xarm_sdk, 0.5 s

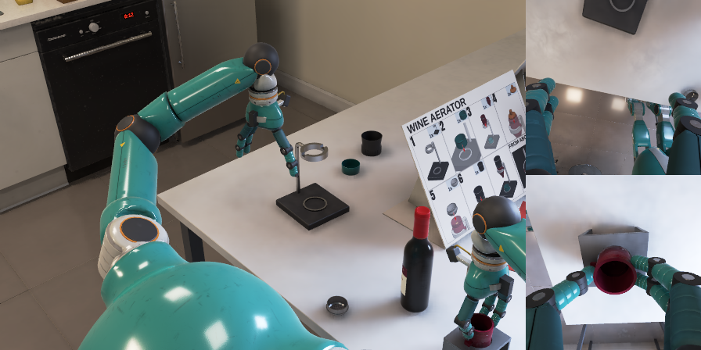R 460 -227 102, 0 0 -100, 98 -18 0, 39, tips 0 -28 145, 12 27 146, -12 28 147. L 518 314 222, 0 0 -100, 0 -100 0, 126, tips 0 75 145, 12 -74 147, -12 -74 147. Base. Camera -390 -531 979, 61 58 -54, 66 -75 -6
right.set_servo_cartesian([460.1, -226.5, 102.1, -179.9, -0.1, 79.8])
right.set_gripper_position(262)
right.move_thumb(0.0, -28.0, 145.0)
right.move_index(11.5, 27.4, 146.3)
right.move_middle(-11.5, 28.3, 146.5)
left.set_servo_cartesian([518.4, 313.9, 222.0, -180.0, 0.0, 0.0])
left.set_gripper_position(850)
left.move_thumb(0.0, 75.1, 145.4)
left.move_index(11.5, -74.1, 146.5)
left.move_middle(-11.5, -74.1, 146.5)
base.move(0.0, 0.0, 0.0)

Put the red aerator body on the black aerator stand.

right.set_servo_cartesian([460.3, -226.4, 151.7, -179.9, -0.1, 79.8])
right.set_gripper_position(161)
right.move_thumb(0.0, -9.0, 139.0)
right.move_index(11.5, 12.9, 142.3)
right.move_middle(-11.5, 12.4, 142.5)
